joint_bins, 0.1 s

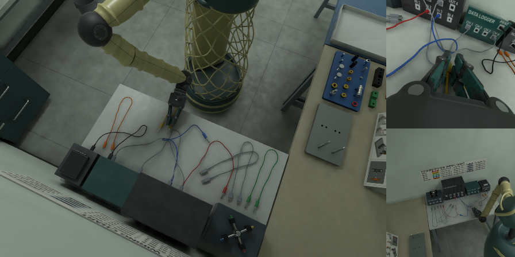R joints 88 65 29 123 -14 92 143, 557 -521 38, 75 -56 -35, -60 -80 0, 13. Torso joints 829. Base. Camera 983 -580 1175, -30 13 -95, 34 94 2

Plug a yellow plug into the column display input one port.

134 132 127 132 128 127 123 16 128 128 128 128
